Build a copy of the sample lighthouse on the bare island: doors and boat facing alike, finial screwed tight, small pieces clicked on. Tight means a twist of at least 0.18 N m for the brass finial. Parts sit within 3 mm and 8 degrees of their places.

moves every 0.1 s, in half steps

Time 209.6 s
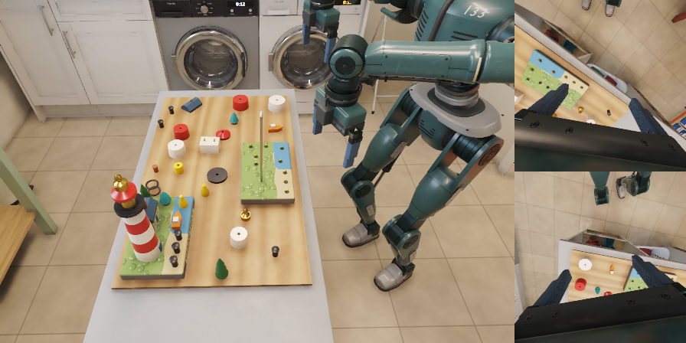C546 R541629495500600501542501409110e537605563 L540637399500600500543500410110e610572375

hold
R500494500 L500494500
R500482500e500482500 L500482500e500482500
R500464500e500464500 L500464500e500464500
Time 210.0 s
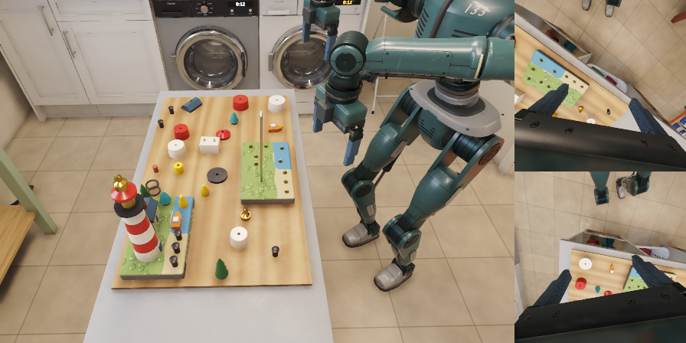C546 R540627495500600501542501409110e537603563 L539634399500600500543500410110e610571375

R500452500e500454500 L500452500e500454500
R500448500e500452497 L500448500e500454500
R500448500e500452497 L500448500e500452500
R500452500e500452500 L500452500e500452500
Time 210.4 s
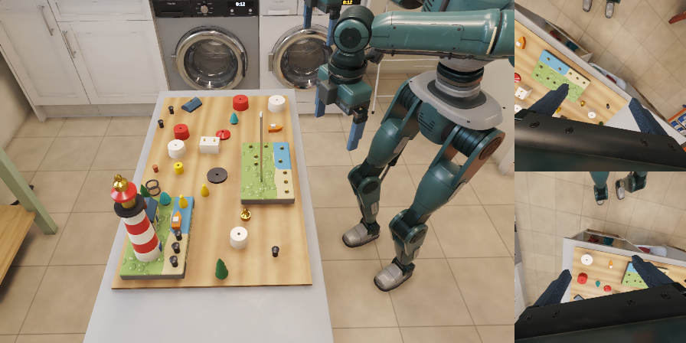C546 R540616495500600501542501409110e537593562 L539623399500600500543500410110e611561375

R500460500e502456501 L500460500e500454500
R500472500e502464504 L500472500e498462499
hold
R500498500
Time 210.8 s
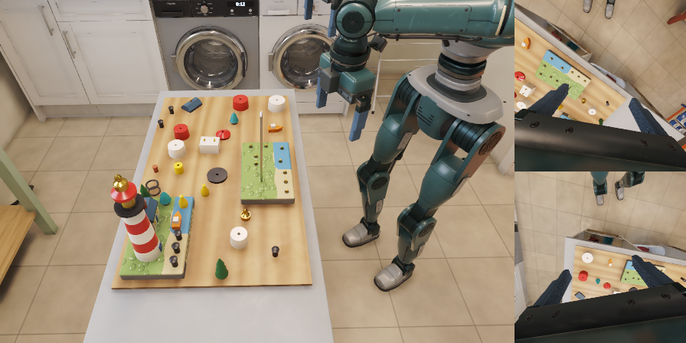C546 R541611495500600501542501409110e537586563 L540619399500600500543500410110e610553375

hold
hold
hold
R503498522e511486528 L521498496
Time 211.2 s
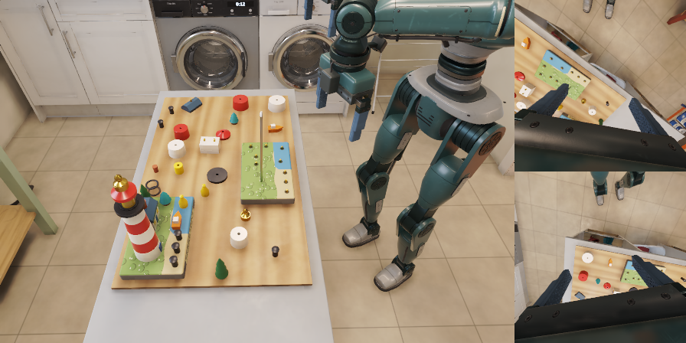C546 R541611496500600501543501410110e537586563 L540618399500600500543500410110e610554375

R505500546e525476557 L544498488
R507500563498500499500e539472577 L577496478e527494478
R509500564e543478575 L600494471e589492449
R506498542 L617494465e609498442
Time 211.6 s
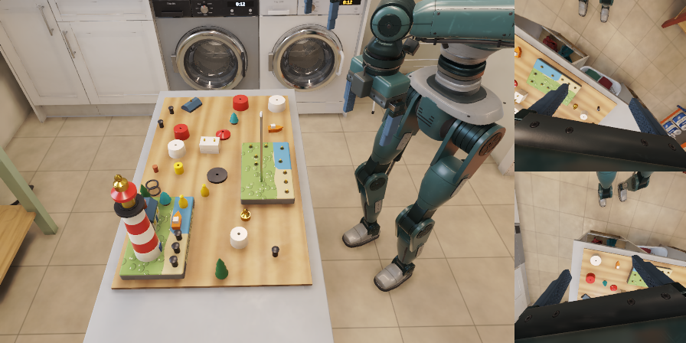C546 R542611508500600500543500410110e544582577 L556618394500600500543500410110e623552368

R504498515 L617494465
L600498471
L574498478
L541498489
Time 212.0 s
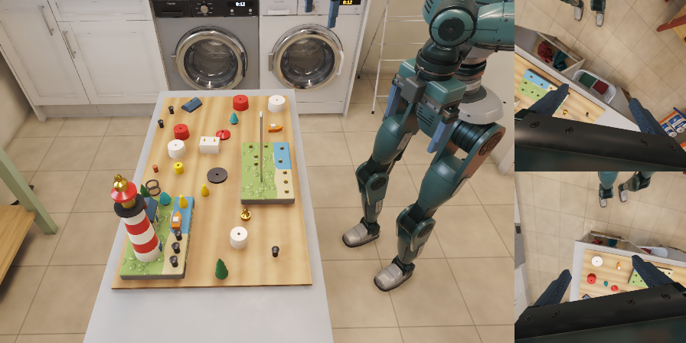C546 R542611509501600500543500410110e546581579 L575617389499600500543500410110e643554359

hold
hold
hold
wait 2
R501500498
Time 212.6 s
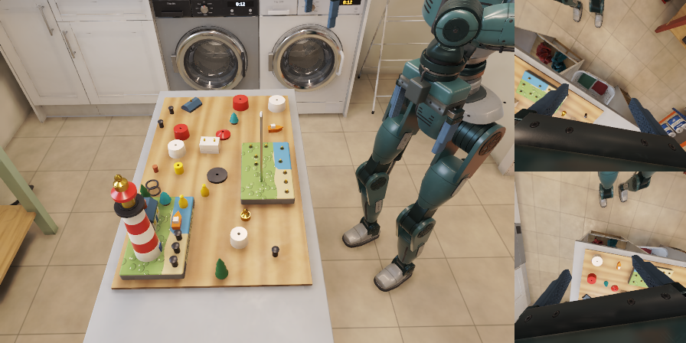C546 R542611509501600500543500410110e546581579 L576617389500600500543500410110e645554359

R506500495497502498500
R513502490493506492500
R522502484492508487500e502496504 Le500500500
R531502479489510482500e502492504
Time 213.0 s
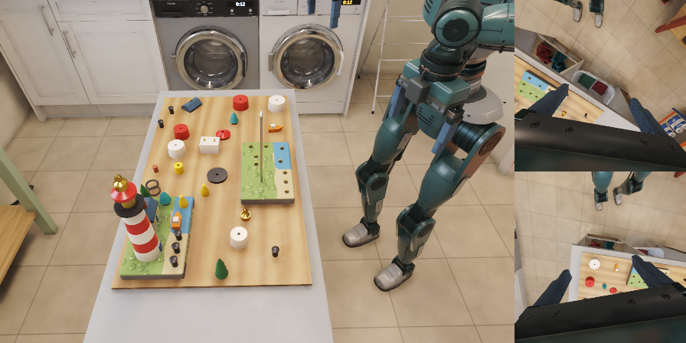C546 R545611507505600496539495408110e546581579 L576617389500600500543500410110e644554359

R538500473487514478500e505492506
R546498469485518474500e508496509
R552492464483522467500e507494508 Le500502500
R559484459482526461500e507494508
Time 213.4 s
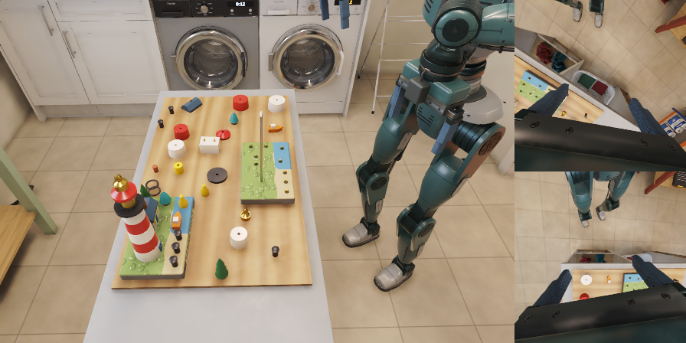C546 R554611500523596484525478406110e547580580 L576617389500600500543500410110e644554359

R562476454482532454500e508492509
R565466451483536447500e510490513
R563456447483542440500e512492517
R556442442485548434500e512494517
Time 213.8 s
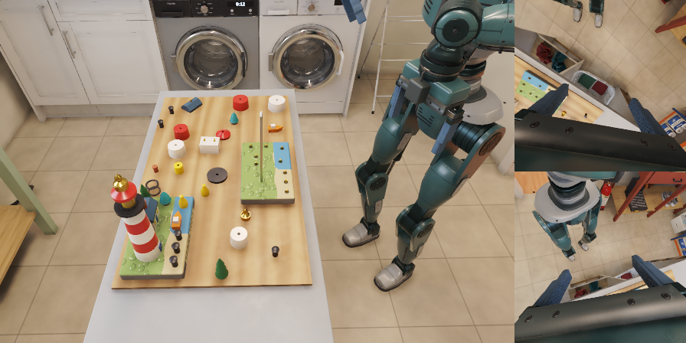C546 R567604490548580463490464407110e548578582 L576617389500600500543500410110e645555359

R545430441488552426500e514492518
R530420440492556418500e513494512
R510410437495562411500e517492518
R487406438500564404500e515492516
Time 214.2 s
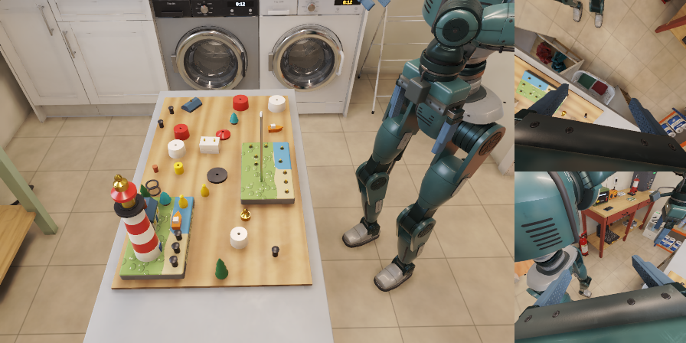C546 R574588477563544436437480425110e551576585 L576617389500600500543500410110e644554359

R459406441502566398500e517494518
R431412448504568392500e518496519
R405424456506568386500e516498515
R383440466507566385500e513500512
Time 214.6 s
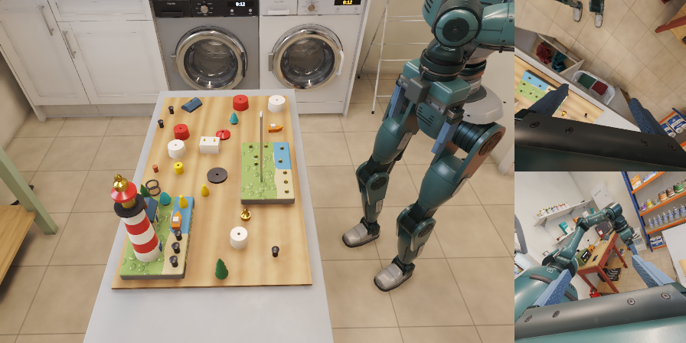C546 R562570466543504410417541462110e554575588 L576617389500600500543500410110e644554359

R367462477507566382500e513496512
R360482489507566382500e512492511
R360502502505562384500
R369520514505560388500
